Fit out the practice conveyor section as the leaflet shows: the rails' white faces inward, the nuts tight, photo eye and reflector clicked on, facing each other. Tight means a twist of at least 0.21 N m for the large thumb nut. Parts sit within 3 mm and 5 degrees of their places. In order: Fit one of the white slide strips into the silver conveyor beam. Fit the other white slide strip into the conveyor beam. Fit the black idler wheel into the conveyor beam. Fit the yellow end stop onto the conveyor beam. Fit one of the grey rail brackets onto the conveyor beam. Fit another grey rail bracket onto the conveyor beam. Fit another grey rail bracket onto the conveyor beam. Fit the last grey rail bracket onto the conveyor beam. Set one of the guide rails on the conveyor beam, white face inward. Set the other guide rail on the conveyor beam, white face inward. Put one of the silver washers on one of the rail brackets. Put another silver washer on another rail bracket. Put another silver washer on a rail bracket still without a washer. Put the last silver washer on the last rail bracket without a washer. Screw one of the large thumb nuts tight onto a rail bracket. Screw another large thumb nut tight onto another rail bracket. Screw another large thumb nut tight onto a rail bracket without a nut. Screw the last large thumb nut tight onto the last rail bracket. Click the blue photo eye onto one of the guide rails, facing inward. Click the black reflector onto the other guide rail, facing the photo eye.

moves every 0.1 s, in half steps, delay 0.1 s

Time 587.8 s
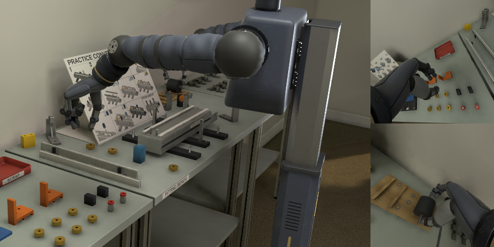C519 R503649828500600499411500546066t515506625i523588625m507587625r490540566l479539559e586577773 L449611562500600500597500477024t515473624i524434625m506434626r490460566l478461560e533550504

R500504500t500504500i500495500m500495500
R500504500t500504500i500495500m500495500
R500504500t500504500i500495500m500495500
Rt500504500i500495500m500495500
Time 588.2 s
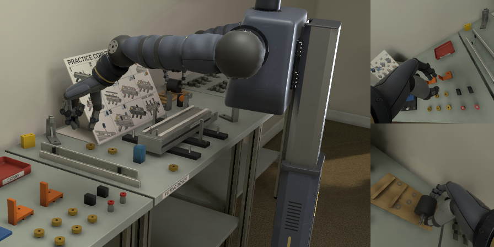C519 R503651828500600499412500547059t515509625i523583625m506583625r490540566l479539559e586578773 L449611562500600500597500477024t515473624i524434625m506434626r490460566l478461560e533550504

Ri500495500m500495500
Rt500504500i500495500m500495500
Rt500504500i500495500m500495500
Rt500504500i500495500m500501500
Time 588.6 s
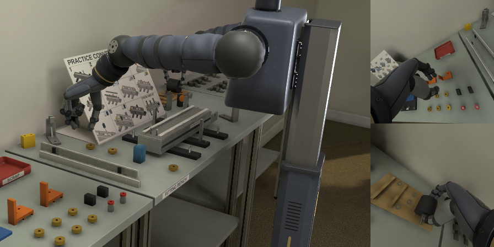C519 R503651828500600499412500547049t515513625i523577625m506577625r490540566l479539559e586578773 L449611562500600500597500477024t515473624i524434625m506434626r490460566l478461560e533550504

Ri500499500m500499500
Rt500511499i500497500m500496499r500501498l500501498
Rt501517497i499493499m500492498r500500497l501500497
Rt501517497i499492498l501500497
R500496500t501518497i499489498m499490498r500500497l501500498
R500484500r500500497l500500498
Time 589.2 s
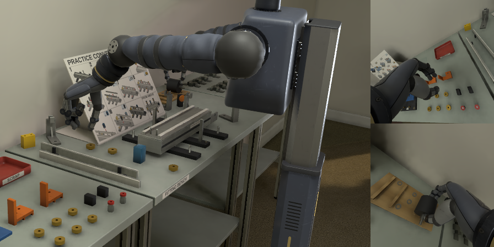C519 R504651828500600499412500547045t515516624i523576625m507576625r490540563l479539557e586578773 L449611562500600500597500477024t515473624i524434625m506434626r490460566l478461560e533550504

R500464498500498500500l500500498
R502436488502492500500r500500497l500500498
R509418476502484500500
R517420452500466500500r500501497l500501498
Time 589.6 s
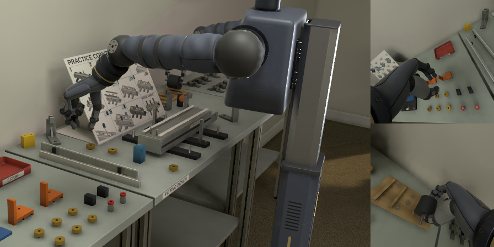C519 R504644827500600500410500544045t515515625i523575625m506575625r490540560l479539554e588575773 L449611563500600500597500477024t515473624i524434625m506434626r490460566l478461560e533550504

R523436432498448500500
R526456427498438500500
R524474428498434500500r500501499l500501499
R521488432498434500500
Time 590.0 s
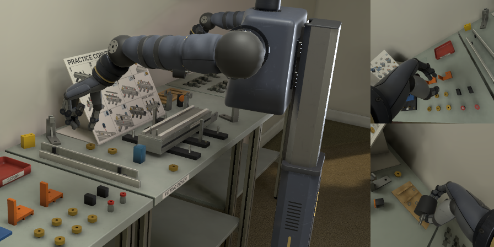C519 R508630814500600500401500512045t515515625i523575625m506575625r490541558l479540552e598569771 L449611562500600500597500477024t515473624i524434625m506434626r490460566l478461560e533550504

R521494436498434500500
R521496440498434500500r499501499l500501499
R519498440498434500500
R517500442498432498500
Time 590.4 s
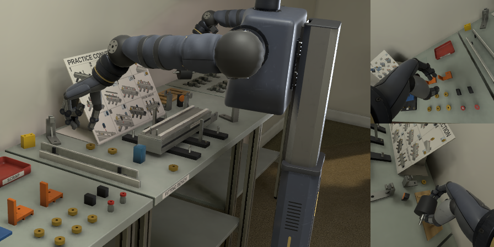C519 R513629801500600500407500464045t515515625i523575625m506575625r490542557l478541552e600568771 L449611562500600500597500477024t515473624i524434625m506434626r490460566l478461560e533550504

R517500444498432498500
R517500444498434500500
R519502444498434500500
R519500446500434500500
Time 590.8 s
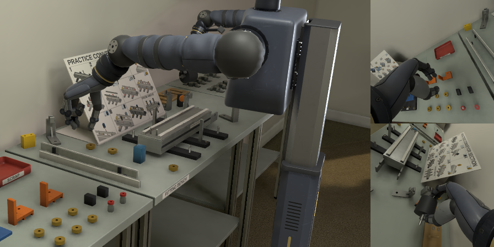C519 R517629789501600500436501424045t515515625i523575625m506575625r490542556l478542551e597569772 L449611562500600500597500477024t515473624i524434625m506434626r490460566l478461560e533550504

R519500446500434500500
R517500446498434498500
R517500446498434498500
R517500444498434498500e478502506
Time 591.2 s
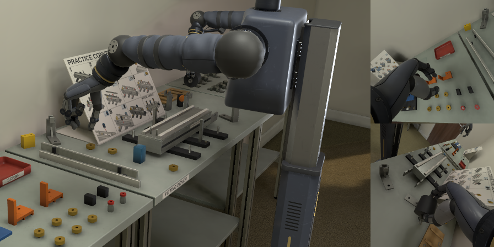C519 R521629777500600501480501402045t515515625i523575625m506575625r490542556l478542551e593571772 L449611562500600500597500477024t515473624i524434625m506434626r490460566l478461560e533550504

R519500444500434498500
R519498442500434500500
R521502440498434500500
R521504438498436498500
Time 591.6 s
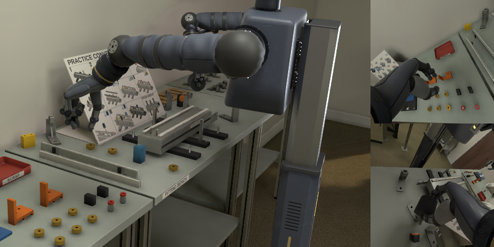C519 R524629767500600501524501403045t515515625i523575625m506575625r490542556l478542551e589572773 L449611562500600500597500477024t515473624i524434625m506434626r490460566l478461560e533550504

R523506434500436498500
R526514427500436500500
R526524425498438500500
R523538432498450498500
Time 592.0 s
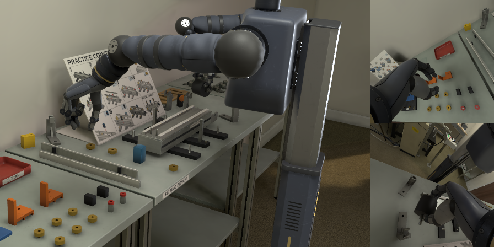C519 R530631751500600501571501430045t515515625i523575625m506575625r490542556l478542551e586574773 L449611562500600500597500477024t515473624i524434625m506434626r490460566l478461560e533550504

R519550448498464498500
R511550470498480500500
R504542490
R500524498500500500500
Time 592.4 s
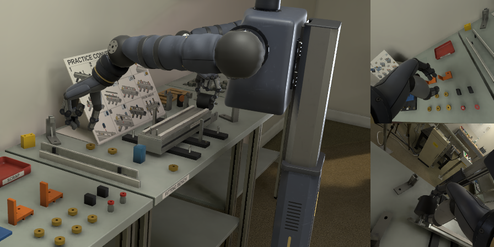C519 R534641739500600500588500453045t515515625i523575625m506575625r490542556l478542551e581579773 L449611562500600500597500477024t515473624i524434625m506434626r490460566l478461560e533550504

R500506500
hold
hold
Rt500518497r500501499
hold
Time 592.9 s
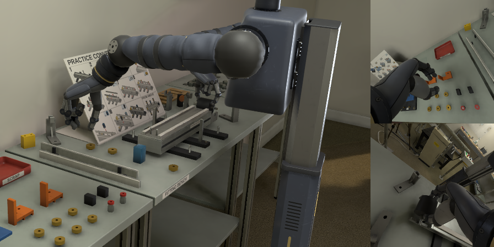C519 R534645739500600500589500454045t515515625i523575625m506575625r490542556l478542551e581580773 L449611562500600500597500477024t515473624i524434625m506434626r490460566l478461560e533550504

R500502500
R500508500
R500510498
R500510498502500502500
R500510498
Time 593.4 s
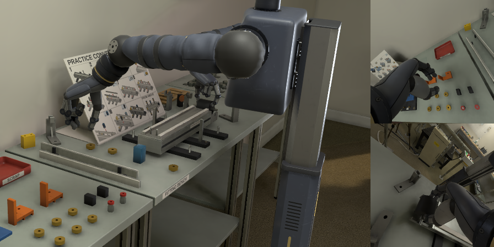C519 R534646739500600500588500453045t515515625i523575625m506575625r490543556l478542551e581581773 L449611562500600500597500477024t515473624i524434625m506434626r490460566l478461560e533550504

R500506500
R500504500
R500504500
R500506500
